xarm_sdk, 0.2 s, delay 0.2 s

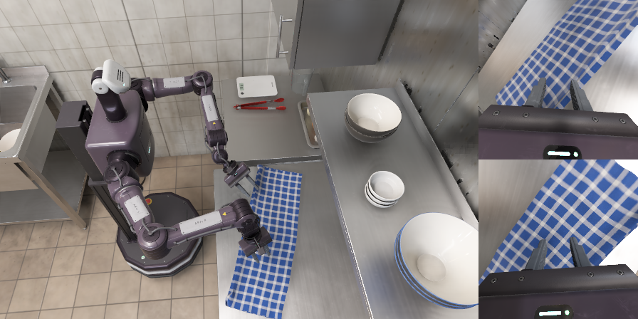R 566 -472 928, 27 -25 -93, -89 -44 -14, 39. L 556 -180 924, 61 -53 -59, -79 -38 -48, 41. Camera 463 -913 2172, 3 59 -81, 100 -8 -2
right.set_servo_cartesian([566.5, -472.3, 927.6, -171.4, -19.9, -66.8])
right.set_gripper_position(301)
left.set_servo_cartesian([556.4, -180.5, 924.1, -140.8, -40.3, -92.3])
left.set_gripper_position(315)

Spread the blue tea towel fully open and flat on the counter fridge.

right.set_servo_cartesian([640.7, -408.8, 920.0, -176.4, -18.6, -36.4])
right.set_gripper_position(300)
left.set_servo_cartesian([530.6, -262.2, 916.5, -157.2, -56.4, -58.5])
